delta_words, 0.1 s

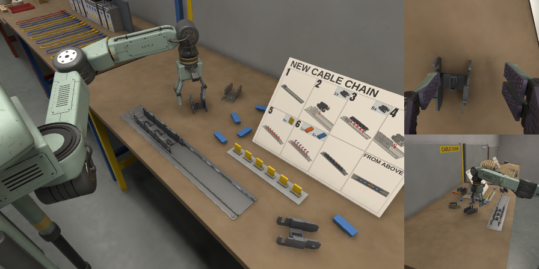R -61 562 828, 0 100 -1, -95 -1 -31, 80. Base. Camera 643, -2 67 74, 100 4 0

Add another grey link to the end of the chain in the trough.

R right 16 down 1 away 35 cw 5
